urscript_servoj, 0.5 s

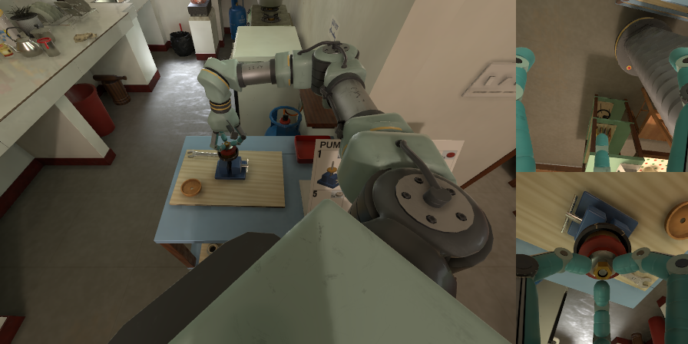R joints 87 48 -97 92 -122 96 149, 529 -301 163, 0 0 -100, 70 71 0, 26, tips 0 -20 132, 18 10 132, -18 10 132. L joints 126 47 -101 110 -102 119 -68, 421 231 428, 0 0 -100, 0 -100 0, 142, tips 0 82 147, 71 -41 147, -71 -41 147. Torso joints 499. Base. Head -41 53. Camera 83 -50 666, 45 -40 -80, -66 -75 0
servoj([1.5215, 0.8433, -1.6962, 1.6050, -2.1220, 1.6831, 2.6057]) # right
rq_move(209) # right
set_thumb([0.000, -0.020, 0.132]) # right
set_index([0.018, 0.010, 0.132]) # right
set_middle([-0.018, 0.010, 0.132]) # right
servoj([2.1984, 0.8129, -1.7565, 1.9122, -1.7868, 2.0840, -1.1878]) # left
rq_move(0) # left
set_thumb([0.000, 0.082, 0.147]) # left
set_index([0.071, -0.041, 0.147]) # left
set_middle([-0.071, -0.041, 0.147]) # left
set_torso([0.499])
set_base([0.000, 0.000, 0.0000])
set_head([-0.7202, 0.9184])

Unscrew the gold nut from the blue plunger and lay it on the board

servoj([1.5199, 0.8406, -1.6940, 1.5990, -2.1224, 1.6858, 2.6205]) # right
rq_move(225) # right
set_thumb([0.000, -0.015, 0.132]) # right
set_index([0.014, 0.008, 0.132]) # right
set_middle([-0.014, 0.008, 0.132]) # right
set_base([0.000, 0.000, 0.0003])
